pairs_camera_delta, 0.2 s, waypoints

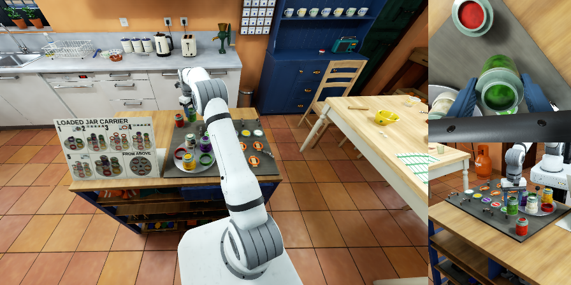R -137 -178 919, 0 68 73, 58 -60 55, 56. Camera 686, 0 -68 -73

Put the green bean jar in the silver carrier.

position x=+11 y=+6 z=-37 grip=-8
